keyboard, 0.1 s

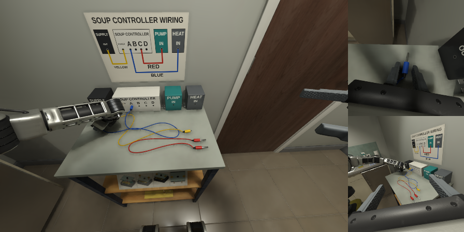R 299 160 183, -89 14 43, 43 -3 90, 110. L -384 449 386, -70 70 14, 20 0 98, 30. Base. Camera 1306, 0 70 71, 100 0 0

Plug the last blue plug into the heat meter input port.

L> x30
